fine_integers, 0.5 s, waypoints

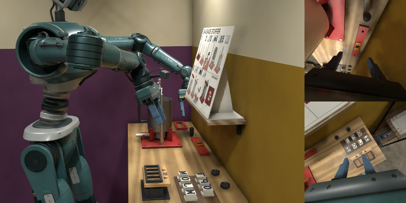R 425 -188 1041, 41 -6 -91, -15 -99 0, 40. L 542 295 945, 12 -47 -87, 98 17 5, 75. Base. Camera 504 -1284 1326, -10 98 -20, 100 9 -1
42495,-18786,104109,30302,-2313,6604,3956,54185,29527,94506,17542,20469,-3973,7456,0,0,0

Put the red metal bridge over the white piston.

42498,-18775,104126,30299,-2315,6608,3956,54714,27475,90015,17545,20470,-3957,7633,2,2,-3
